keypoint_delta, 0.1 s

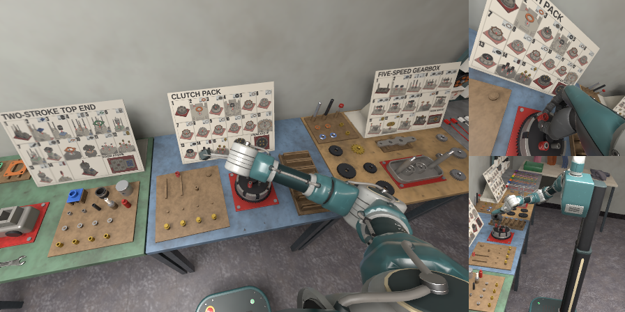R 17 598 401, -1 100 1, 15 -1 99, 5, tips 15 32 125, 16 59 126, 6 44 68, -10 41 60, -21 40 54. Base. Head -11 53. Camera 1526, 0 80 60, 100 0 0

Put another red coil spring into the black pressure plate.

R518499497496501505504501493t501508498i501492498m500500501r500500500l500499501 B500500500
